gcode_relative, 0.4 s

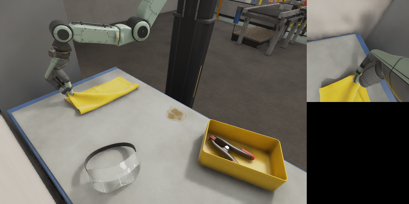R 702 -113 48, -14 42 -90, 56 -72 -42, 0, tips 19 44 149, 22 62 150, 8 54 76, -13 51 67. Camera 922 573 525, -60 -49 -64, -67 74 5

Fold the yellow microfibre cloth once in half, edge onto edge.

G91 G1 X-2.0 Y-5.1 Z-0.6 A0.2 B0.2 C0.1 S0.0
